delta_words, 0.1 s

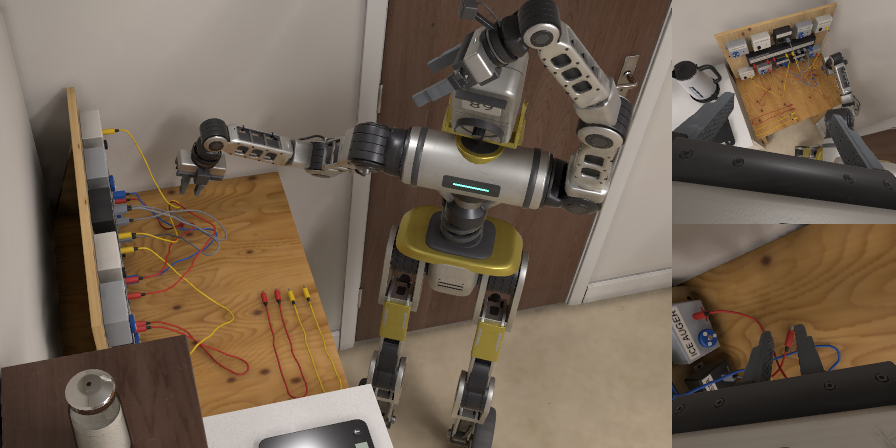R -287 1550 1622, -34 93 11, 92 31 22, 26. L 197 911 1233, -73 67 14, 29 12 95, 110. Base. Camera 1646, 3 71 70, 100 -5 0

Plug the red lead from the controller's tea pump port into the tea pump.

R left 10 down 32 near 16 tipnear 1 cw 7 tipleft 1 L right 0
